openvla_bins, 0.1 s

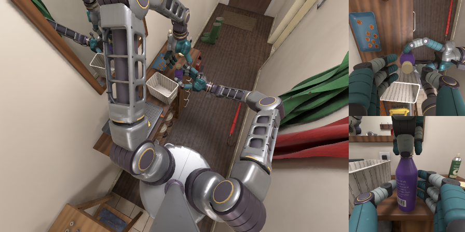R 40 -330 1148, -90 -39 16, 43 -83 35, 60, tips 0 -46 232, 37 42 234, 0 42 234, -37 42 234. L 31 -381 1039, 0 38 92, 88 43 -18, 60, tips 0 46 232, 37 -43 235, 0 -43 234, -37 -42 235. Camera 1019, 0 -39 -92

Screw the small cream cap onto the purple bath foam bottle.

128 128 128 128 128 128 56 128 128 128 128 128 128 128 128 128 128 128 128 129 128 128 128 128 128 64 128 128 128 128 128 128 128 128 128 128 128 128
